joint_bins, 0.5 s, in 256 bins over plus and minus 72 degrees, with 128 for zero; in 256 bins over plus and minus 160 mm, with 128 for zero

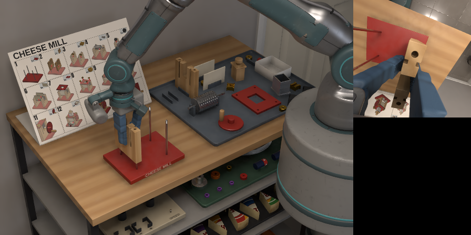R joints -48 53 92 -1 34 45, 432 443 109, 0 -1 -100, -7 100 -1, 19. Torso joints 369. Base. Camera -759 1073 1165, 67 -46 -59, -56 -83 1

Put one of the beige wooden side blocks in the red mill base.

128 130 127 128 126 128 28 128 128 128 128
